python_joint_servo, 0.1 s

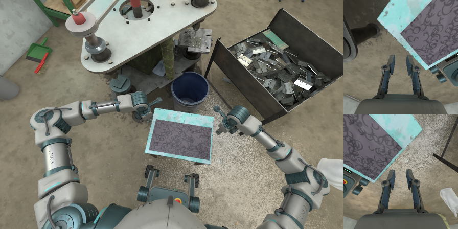R joints 81 48 -68 108 71 -95 11, 520 -223 589, -2 -1 -100, 71 -71 -1, 29. L joints 101 46 -94 109 79 -81 19, 518 192 591, 0 0 -100, -71 -71 0, 29. Torso joints 98. Base. Head 10 69. Camera 280 10 1351, 35 6 -93, 17 -98 0
right.servo_j([1.408, 0.831, -1.190, 1.886, 1.232, -1.660, 0.189])
right.gripper.move(0.029)
left.servo_j([1.760, 0.807, -1.645, 1.906, 1.373, -1.415, 0.333])
left.gripper.move(0.029)
torso.move(0.098)
base.move(0.000, 0.000, 0.000)
head.move(0.175, 1.200)

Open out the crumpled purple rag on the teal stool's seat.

right.servo_j([1.408, 0.811, -1.197, 1.865, 1.217, -1.655, 0.183])
left.servo_j([1.753, 0.788, -1.647, 1.886, 1.363, -1.409, 0.337])
